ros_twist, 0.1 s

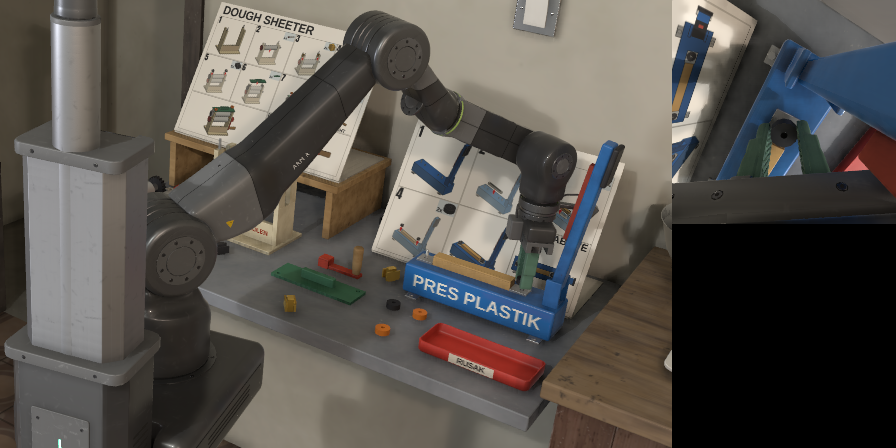R 526 -473 91, 0 1 -100, -94 -34 0, 24. Base. Camera -1113 -568 866, 88 24 -40, 30 -95 10

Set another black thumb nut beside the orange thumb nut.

twist: {linear: {x: 0.000, y: -0.001, z: 0.058}, angular: {x: 0.00, y: 0.00, z: 0.00}}
gripper: {position: 0.013}
cmd_vel: {linear: {x: 0.000, y: 0.000}, angular: {z: 0.00}}
